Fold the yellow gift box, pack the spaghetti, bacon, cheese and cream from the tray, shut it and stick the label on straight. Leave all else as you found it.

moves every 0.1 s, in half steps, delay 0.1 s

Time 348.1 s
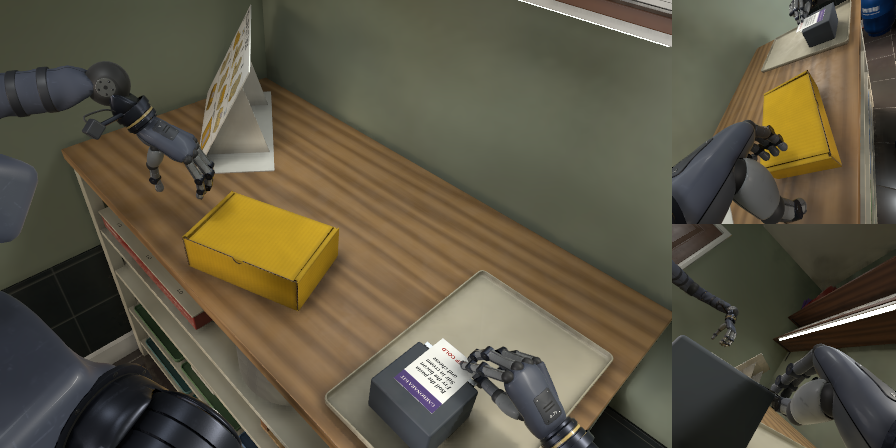C541 R556671364446541574475409533000t515539625i524553626m506553626r490540566l479539559e523676285 L429653450497600501401497515065t515493624i521413625m504413625r488412622l473411609e332606431

Rt502516493i498491496m499491495r500500497
Rl501500497
Rr500500497
Rr500500497l501500497
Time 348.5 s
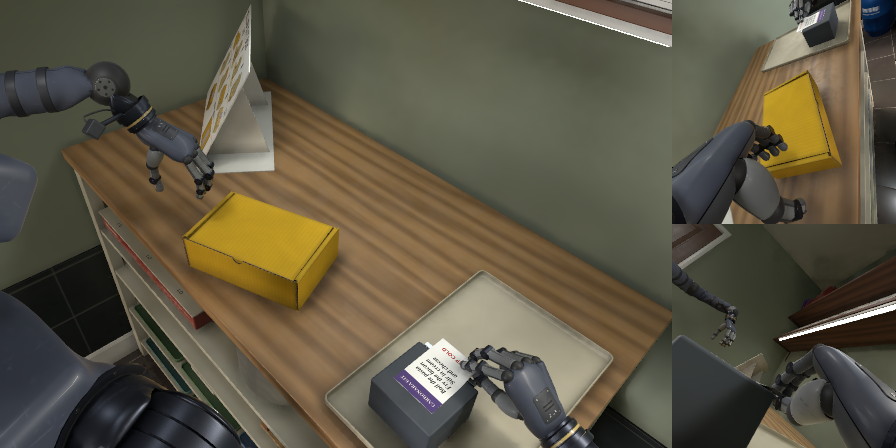C541 R555671364446541574475409533000t515542624i524553626m506553625r490540563l479539557e523676285 L429653450497600501401497515065t515493624i521413625m504413625r488412622l473411609e332606431

Ri497491496r500500497
Rr500500497l500500498
Rr500500497l500500498
hold
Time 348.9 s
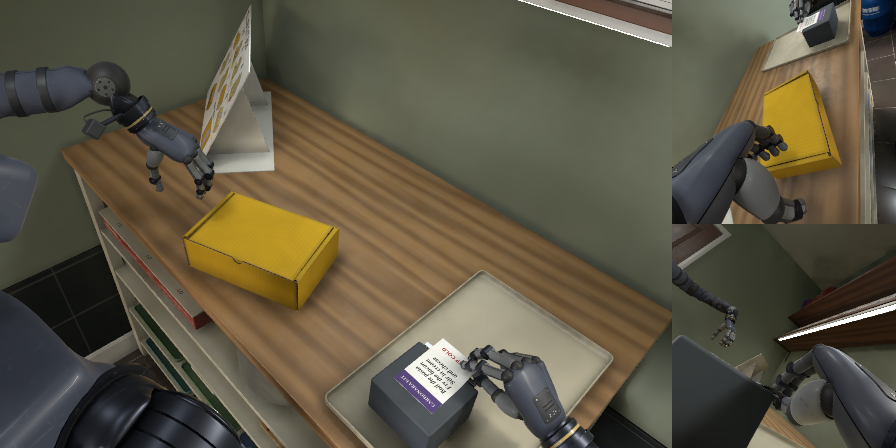C541 R555671364446541573475409533000t515542623i523553625m506553625r491540560l479539554e523676285 L429653450497600501401497515065t515493624i521413625m504413625r488412622l473411609e332606431

hold
Rt502513495r499501498l500501499
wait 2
R501500498r500502499l500501499
R501498498
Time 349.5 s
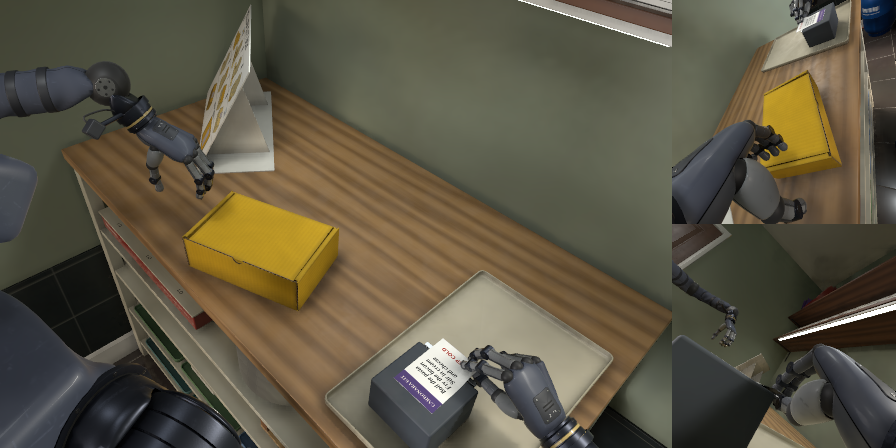C541 R555671364446541573475409533000t515542623i523553625m506553625r490541557l479540552e523676285 L429653450497600501401497515065t515493624i521413625m504413625r488412622l473411609e332606431

R501494498
R499490497
R499488497
R500486496
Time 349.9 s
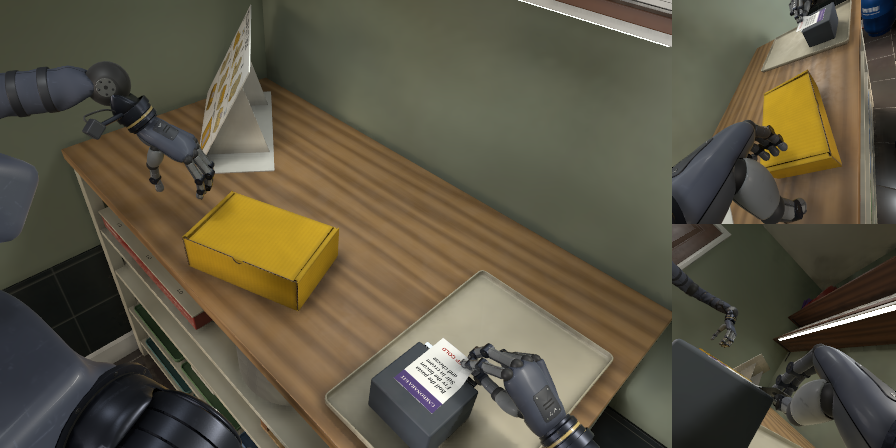C541 R555670364446541573475409533000t515542623i523552625m506553625r490542556l478541551e523676285 L429653450497600501401497515065t515493624i521413625m504413625r488412622l473411609e332606431

R500486496
R500488496
R500488496
R500488496
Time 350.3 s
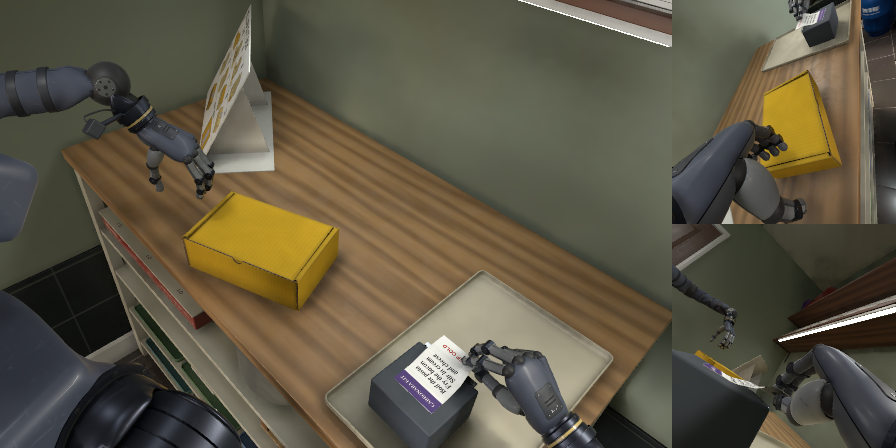C541 R555668364446541573475409533000t515542623i523552625m506553625r490542556l478541551e523676284 L429653450497600501401497515065t515493624i521413625m504413625r488412622l473411609e332606431

R499488497e496506505
R501488498e496510509
R501486496
R499488497
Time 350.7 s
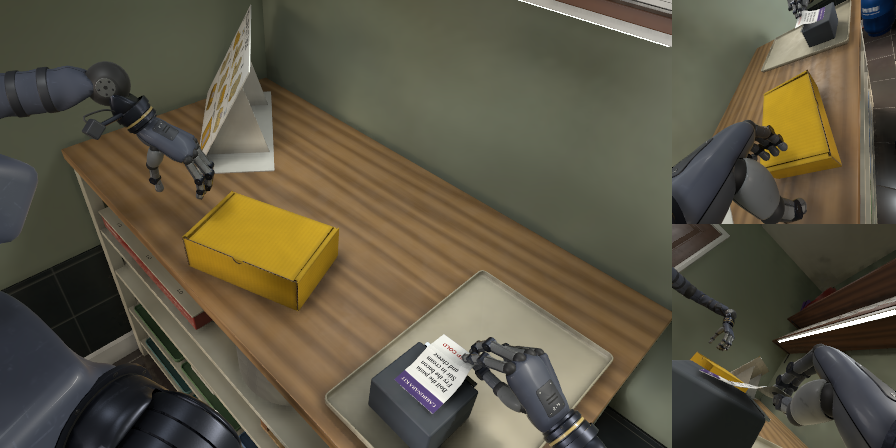C541 R555665363446541573475409533000t515542623i523552625m506552625r490542556l478541551e522677285 L429653450497600501401497515065t515493624i521413625m504413625r488412622l473411609e332606431

R499488497
R499488497
R498488499
R498490499
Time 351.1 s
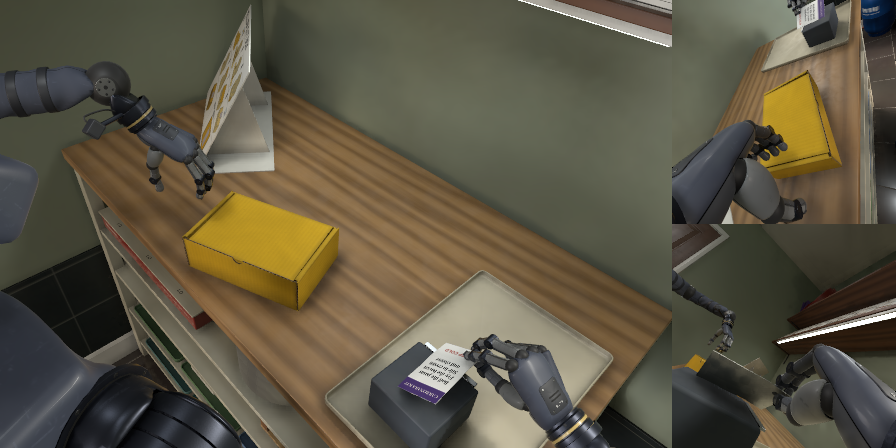C541 R555662363446541573475409533000t515542623i523552625m506552625r490542556l478541551e523676284 L429653450497600501401497515065t515493624i521413625m504413625r488412622l473411609e332606431

R498490499
R498488499
R498488499
R498488499
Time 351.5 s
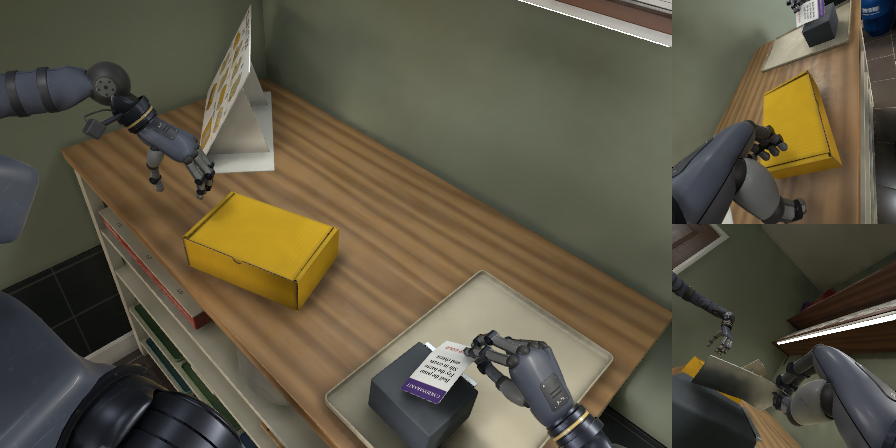C541 R554660363446541573475409533000t515542623i523552625m506552625r490542556l478541551e523676284 L429653450497600501401497515065t515493624i521413625m504413625r488412622l473411609e332606431

R498488499
R498490499
R498490499
R499490497
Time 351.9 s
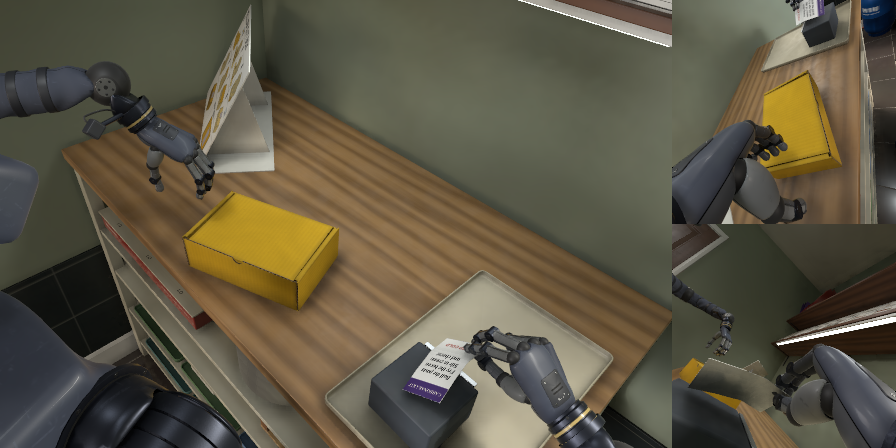C541 R554658363446541573475409533000t515542623i523552625m506552625r490542556l478541551e523676283 L429653450497600501401497515065t515493624i521413625m504413625r488412622l473411609e332606431

R499492497
hold
R500498500
hold
hold
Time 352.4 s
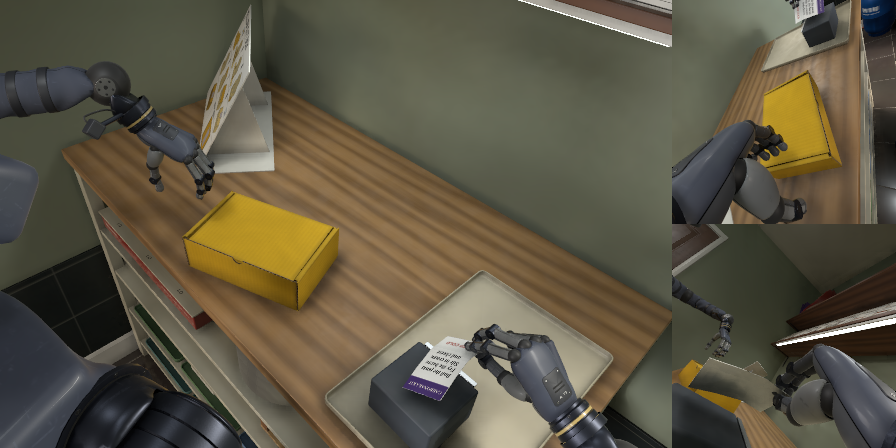C541 R554656362446541573475409533000t515542623i523552625m506552625r490542556l478541551e523675283 L429653450497600501401497515065t515493624i521413625m504413625r488412622l473411609e332606431

hold
R500498500
R500492500e499490497 L500502500e502494501
R500484500e499480497 Le501488503
R498478499e499476497 Le501484503
R498472499e498472499 Le499482502
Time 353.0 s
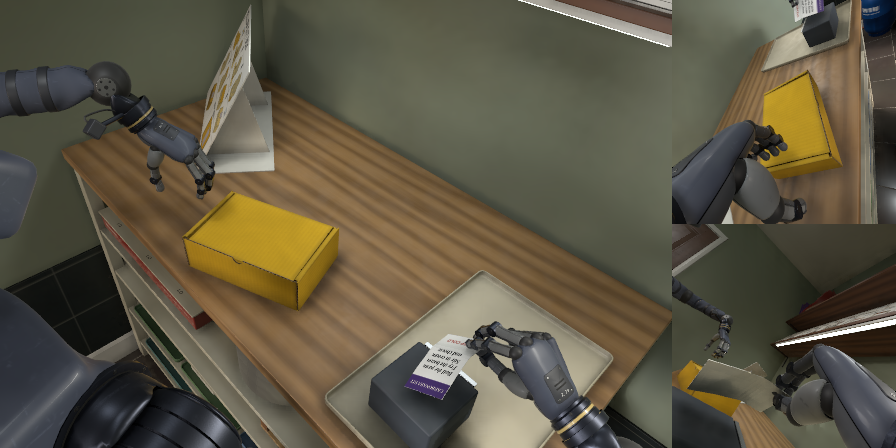C541 R554654362446541573475409533000t515542623i523552625m506552625r490542556l478541551e523673283 L430653450497600501401497515065t515493624i521413625m504413625r488412622l473411609e332605431

R500466500e500468500 Le501480503
R500464500e500464500 Le501478503
R500462500e500462500 Le501478503
R500460500e500460500 Le501476503
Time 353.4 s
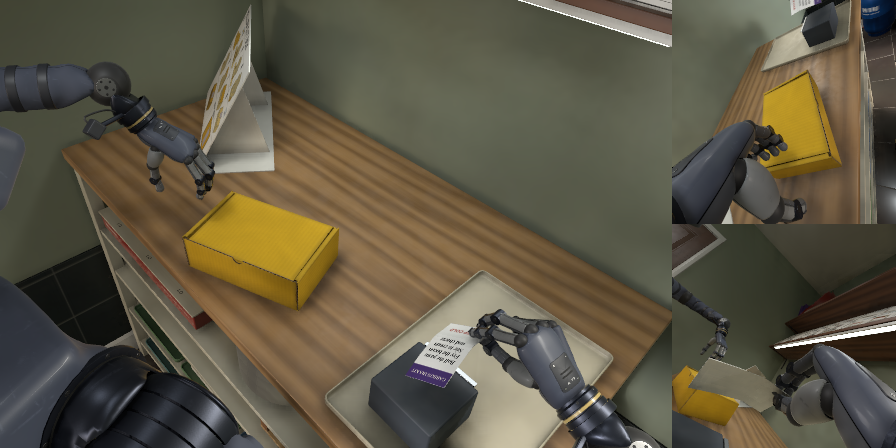C541 R554647362446541573475409533000t515542623i523552625m506552625r490542556l478541551e523666283 L429653450497600501401497515065t515493624i521413625m504413625r488412622l473411609e332600432

R500460500e500460500 Le501476503
R500462500e498462499 Le503476503
R500464500e498462499 Le503476503
R500468500e498466499 Le503478503
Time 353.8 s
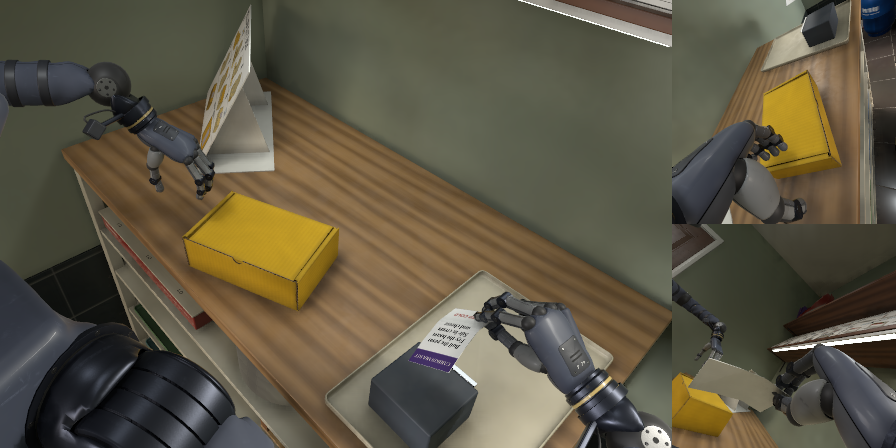C541 R554639362446541573475409533000t515542623i523552625m506552625r490542556l478541551e523658283 L429653450497600501401497515065t515493624i521413625m504413625r488412622l473411609e333595433

R498472499e498472499 L500500500e503482503
R498478499e498478499 L500498500e501486503
R500484500t501512495m499491495r500501499l500501500e500484500 Le502490501
R500492500e500492500
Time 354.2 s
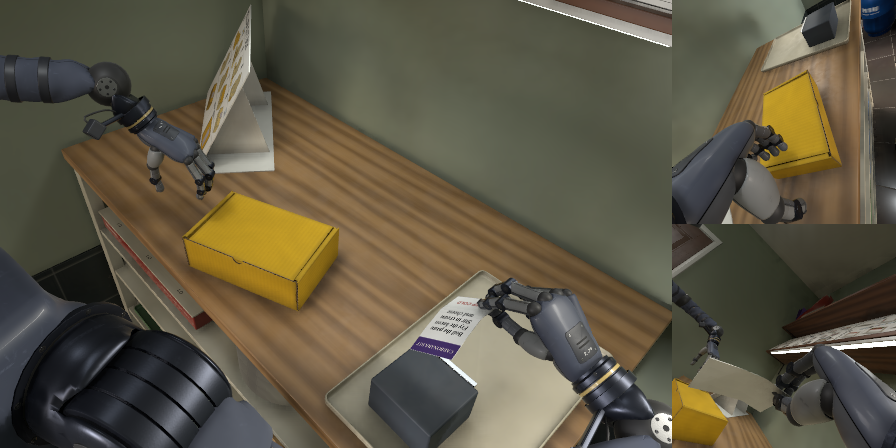C541 R554632362446541573475409533000t515542623i523552625m506552625r490542556l478541551e523651283 L429653450497600501401497515065t515493624i521413625m504413625r488412622l473411609e333591433

hold
R500498500
hold
hold
R493500508
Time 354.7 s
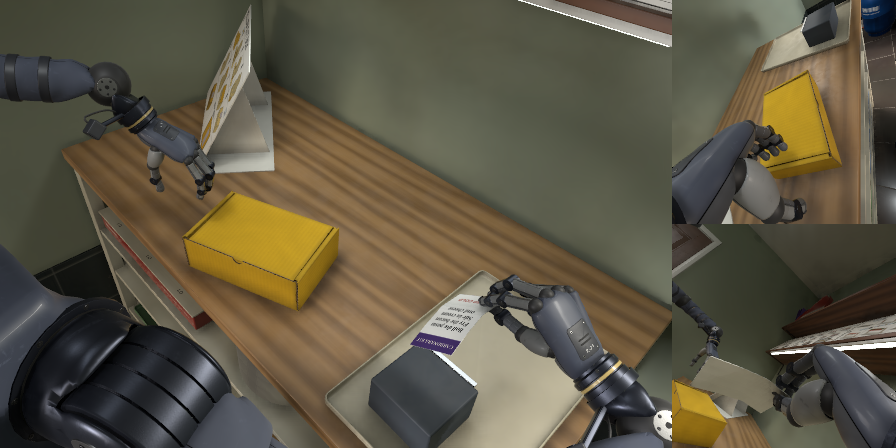C541 R554632362446541573475409533000t515541623i523552625m505552624r490543556l478542551e523650283 L430653450497600501401497515065t515493624i521413625m504413625r488412622l473411609e333590433

R487500516502498501500
R480502524502496501500
R478504528500496500500
R472504532500496500500
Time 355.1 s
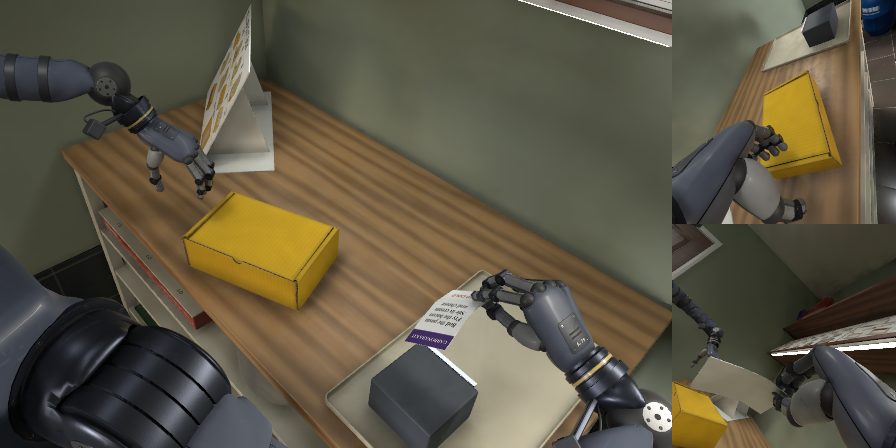C541 R551632366445541573475409532000t515541623i523552625m505552624r490543556l478542551e523651284 L430653450497600501401497515065t515493624i521413625m504413625r488412622l473411609e333590433

R468504537500494500500
R464506542500494500500e497508518
R462506547502494501500e496510520
R461508549502494501500
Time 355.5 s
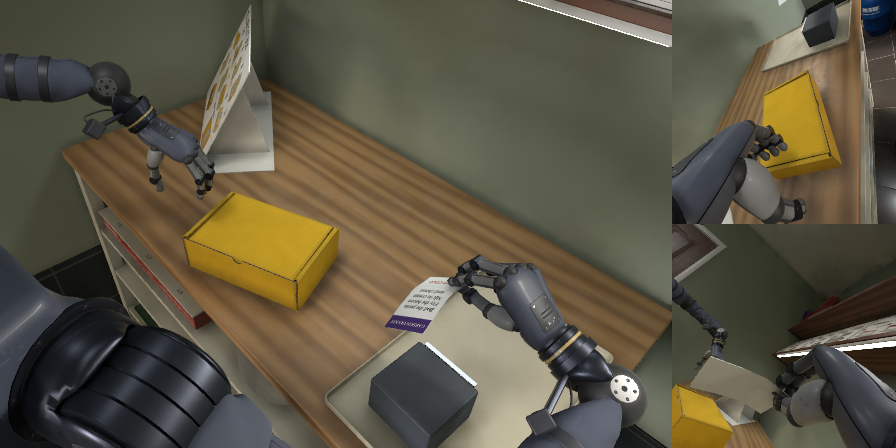C541 R544633374442541570474409531000t515541623i523552625m505552624r490543556l478542551e522654288 L430653450497600501401497515065t515493624i521413625m504413625r488412622l473411609e333590433

R459506548500492500500
R456508549500492500500
R456508551501494498500
R453508552501494498500
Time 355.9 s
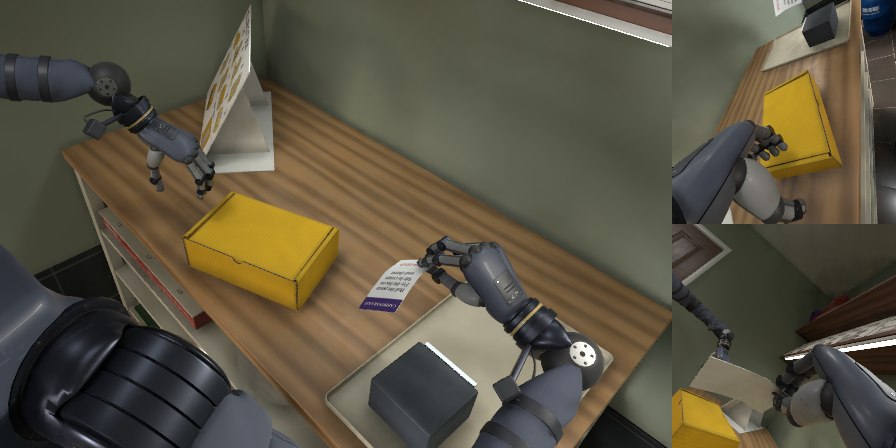C541 R535635384438540567472408529000t515541623i523552625m505552624r490543556l478542551e521657294 L430653450497600501401497515065t515493624i521413625m504413625r488412622l473411609e333590433

R454506550502492501500e495508533
R456506549502492501500
R458506550500494500500
R457508547500492500500
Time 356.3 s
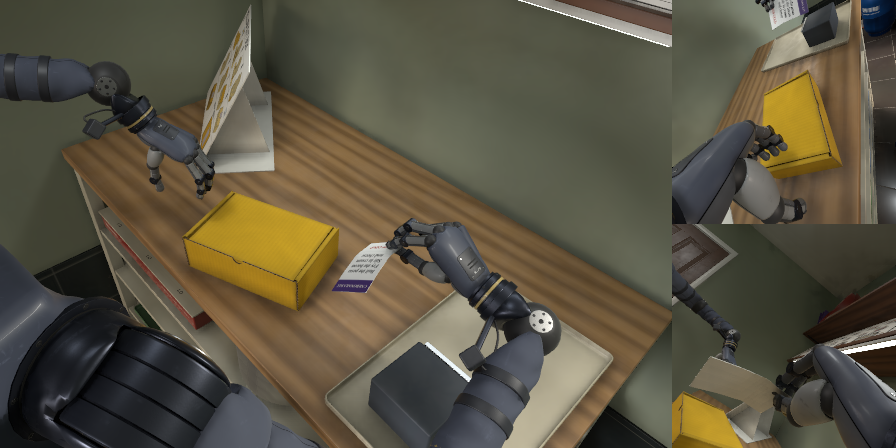C541 R525636396434540564470408527000t515541623i523552625m505552624r490543556l478542551e519659302 L429653450497600501401497515065t515493624i521413625m504413625r488412622l473411609e333590433

R457510547500492500500
R458510550500494500500
R458512552502494501500
R455512553502494501500
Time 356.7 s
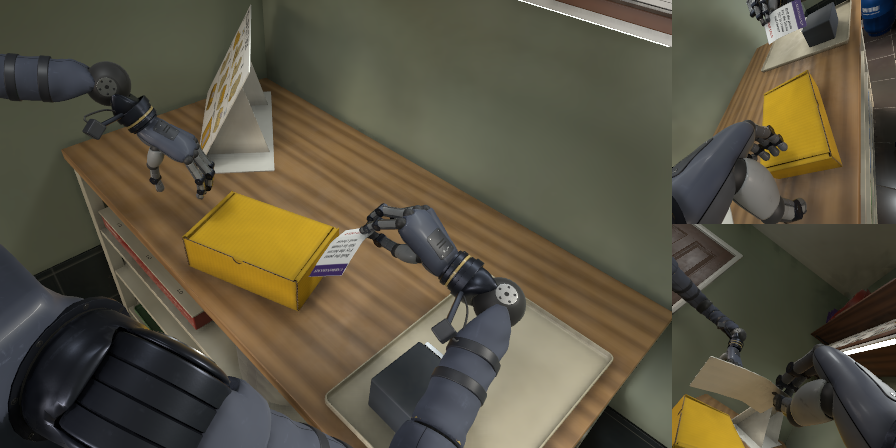C541 R515639406430540560469408525000t515541623i523552625m505552624r490543556l478542551e517661311 L429653450497600501401497515065t515493624i521413625m504413625r488412622l473411609e333590433

R452512554501492498500e488502545
R452514554501492498500e490498546
R452516554500492500500
R453516552500492500500
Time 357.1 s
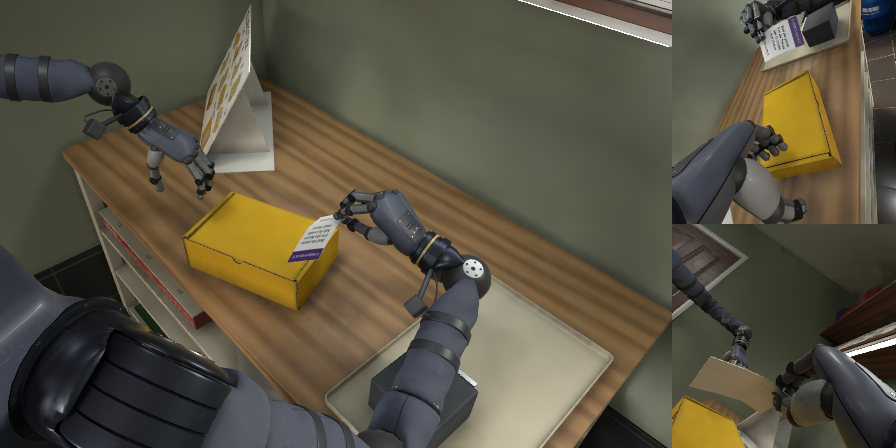C541 R505642418427540556467408522000t515541623i523552625m505552624r490543556l478542551e514661322 L429653450497600501401497515065t515493624i521413625m504413625r488412622l473411609e333590433

R454516550500494500500
R456516545500494500500
R459516542501494498500
R465514540501494498500
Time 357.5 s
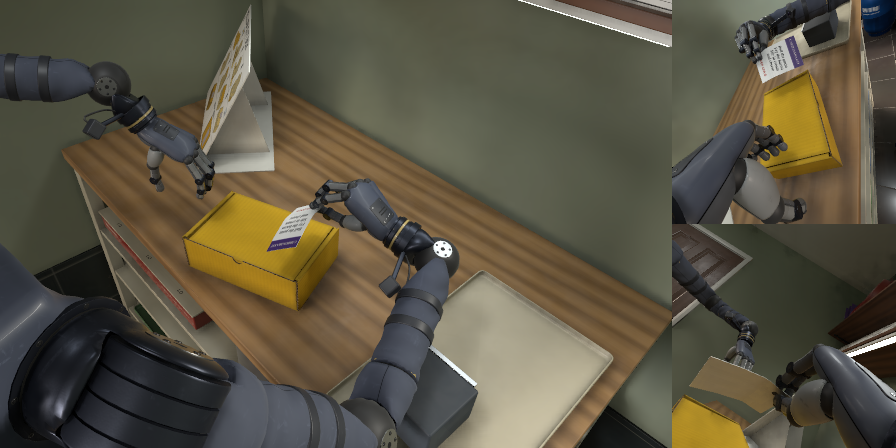C541 R495645429424539551466408520000t515541623i523552625m505552624r490543556l478542551e510661333 L429653450497600501401497515065t515493624i521413625m504413625r488412622l473411609e333590433

R468516537500494500500
R471518536500496500500
R472518532502496501500
R473518530500496500500
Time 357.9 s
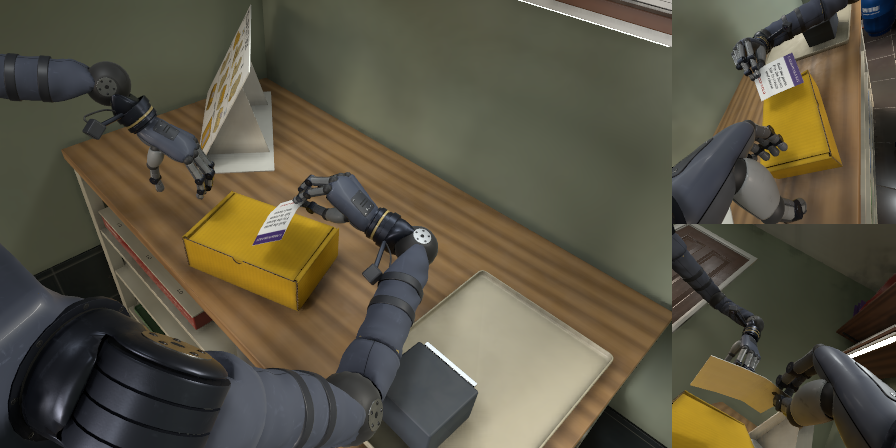C541 R487649437422539548465408518000t515541623i523552625m505552624r490543556l478542551e506660341 L429653450497600501401497515065t515493624i521413625m504413625r488412622l473411609e333590433

R475518529501496498500
R479518526501496498500
R482516523
R485514516500498500500m500493497
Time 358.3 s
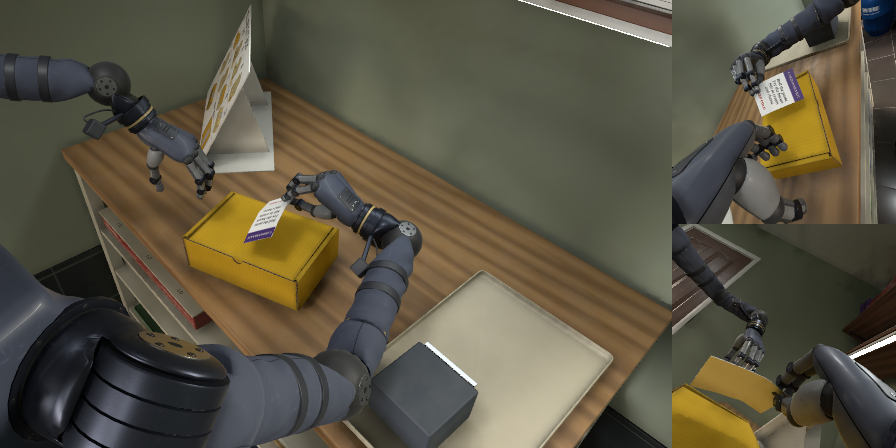C541 R482653444420539546464408517000t515541623i523552625m505552624r490543556l478542551e502657349 L429653450497600501401497515065t515493624i521413625m504413625r488412622l473411609e333590433

R489510511
R495506507
R499502502
R501500498500500500500
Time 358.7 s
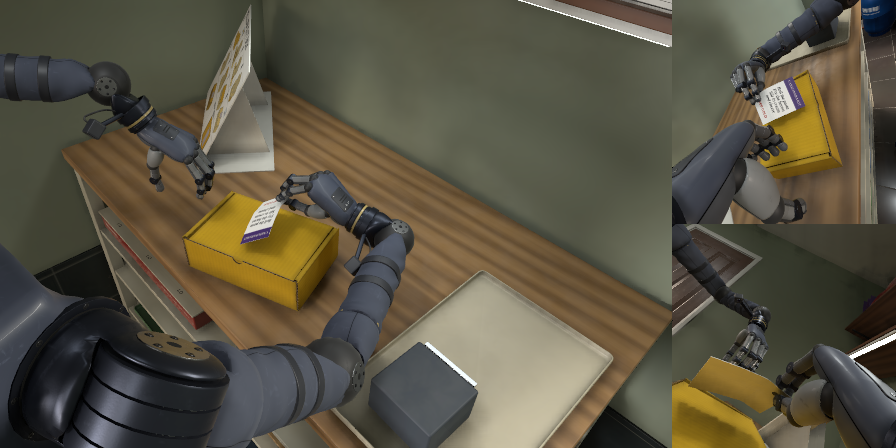C541 R479655446420539545464408516000t515541623i523552625m506552625r490543556l478542551e500656352 L429653450497600501401497515065t515493624i521413625m504413625r488412622l473411609e333590433

hold
hold
R500500500
R500502500 L501500498
R499504502 L504500495
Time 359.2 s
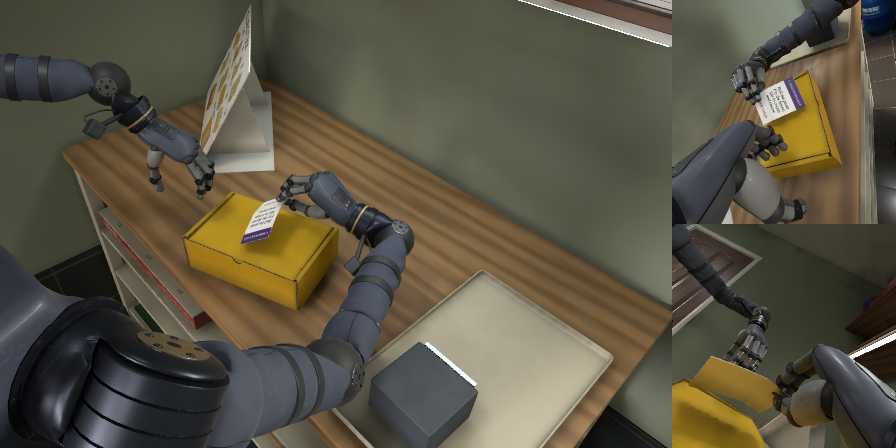C541 R479655446420539545464408516000t515541623i523552625m506552625r490543556l478542551e500656352 L429653450497600501401497515065t515493624i521413625m504413625r488412622l473411609e333590433

R499504502503502499500 L509502493499502502500
R497506501503504499500 L513506490
R496510500503504499500 L515506489500502500500
R496510500503502499500 L519506486500504500500
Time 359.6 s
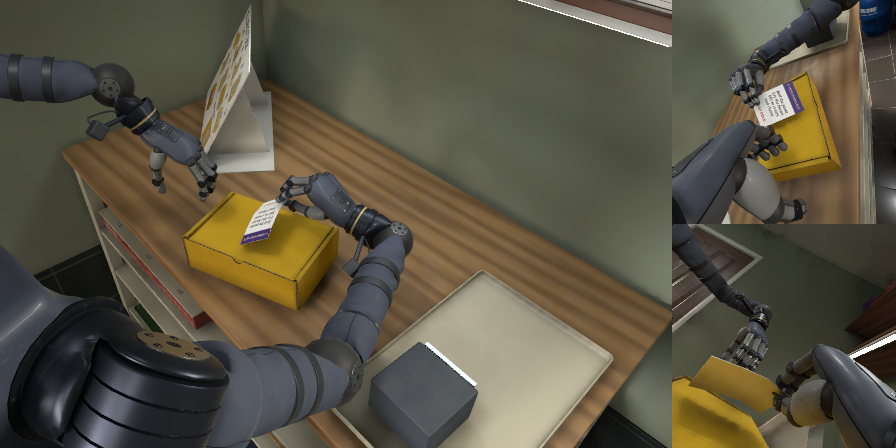C541 R479656447420539546464408516000t515541623i523552625m506552625r490543556l478542551e500657352 L431654449496600500401496516065t515493624i521413625m504413625r488412622l473411609e335590434

R497510501503502499500 L519508484
R497510501 L519510484501502503500
R498510499 L521510485501504503500
R501508498m500492496 L524508484
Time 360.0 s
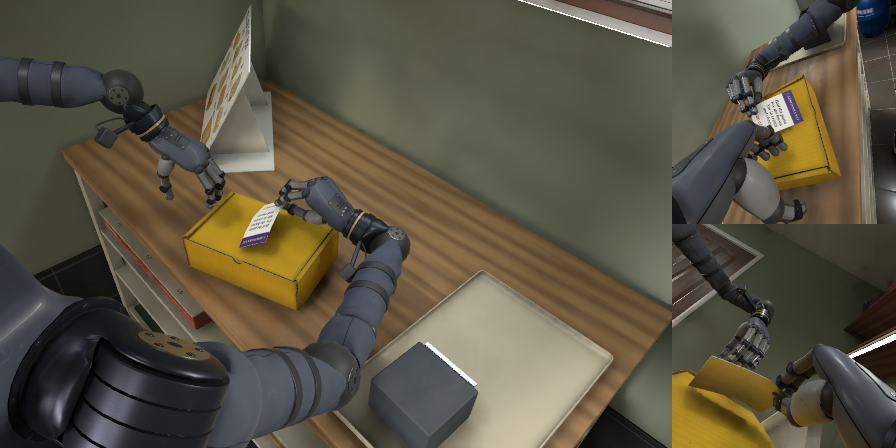C541 R479659447422539548464408515000t515541623i523552625m506552625r490543556l478542551e499658351 L435656445495600501402495518065t515493624i521413625m504413625r488412622l473411609e339590435

R503508497 L524508484500504500500
R505508498 L524508484
R506508496e509498495 L524510484502504501500
R506508496 L524510484501504503500
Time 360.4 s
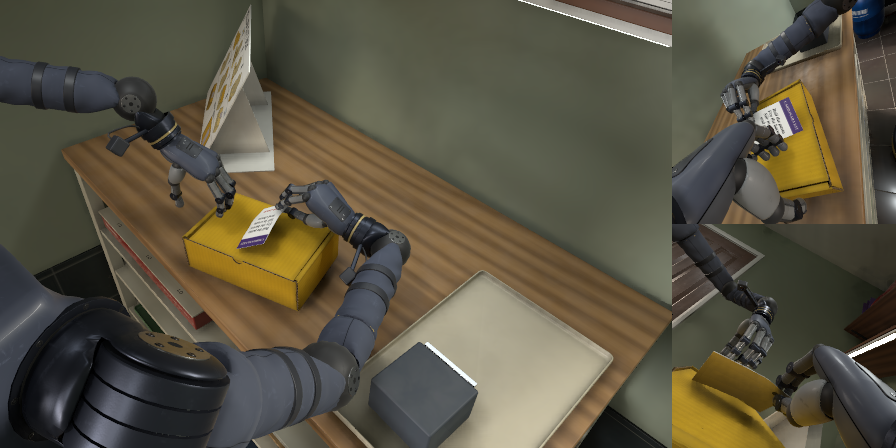C541 R479661447421539548464408515000t515541623i523552625m507551625r490543556l478542551e499657351 L440657442495600501402495521065t515493624i521413625m504413625r488412622l473411609e344591436

R508508497 L521508485499504502500
R507508499 L519508486e525496503
R503508497 L519508486500502500500
R501506496 L516506487500502500500
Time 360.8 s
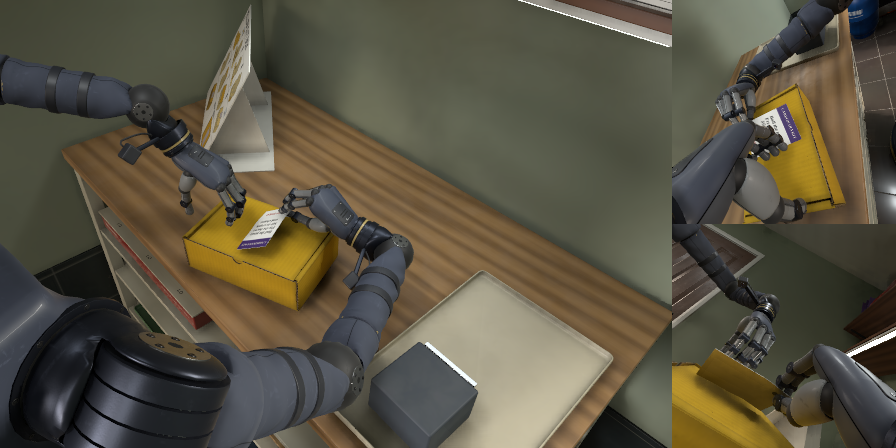C541 R481663446421539548464408515000t515541623i523552625m507551625r490543556l478542551e500657351 L445660439493600501403493523065t515493624i521413625m504413625r488412622l473411609e349591437

R503504497501500498500 L515504489500502500500
R503504497 L512504492500502500500
L507504494
R500502500 L503502497
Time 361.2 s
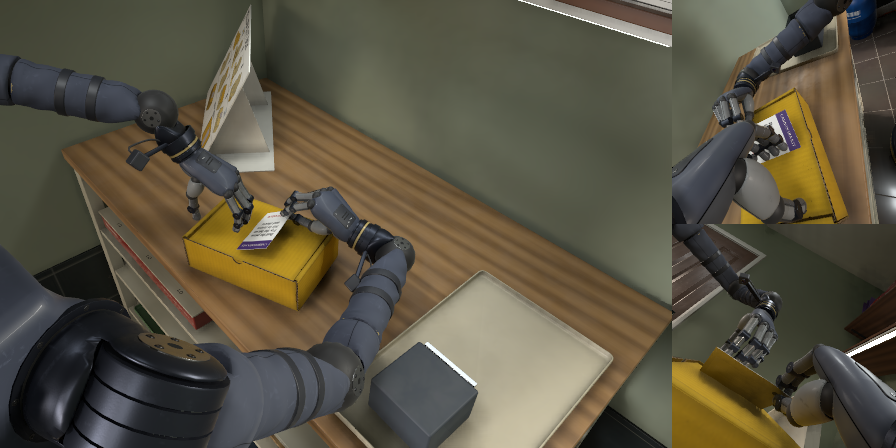C541 R481664445422539548463408514000t515541623i523552625m507551625r490543556l478542551e500657351 L448661436493600501403493525065t515493624i521413625m504413625r488412622l473411609e353591438

hold
hold
hold
L501502498
R498500499500502500500 L503506499
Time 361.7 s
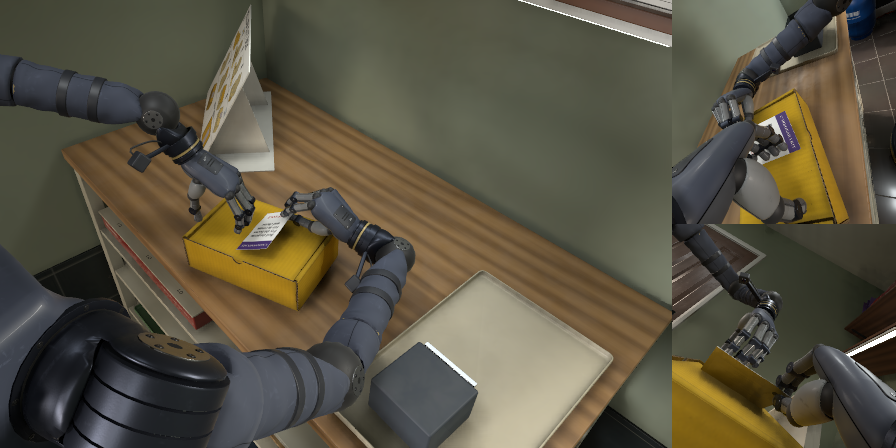C541 R481664445422539548463408515000t515541623i523552625m507551625r490543556l478542551e500657351 L449661436493600501403493525065t515493624i521413625m504413625r488412622l473411609e353591438

R498502499 L503508497
L503508497
R502500501 L503508497
R502500501500502500500 L504510500
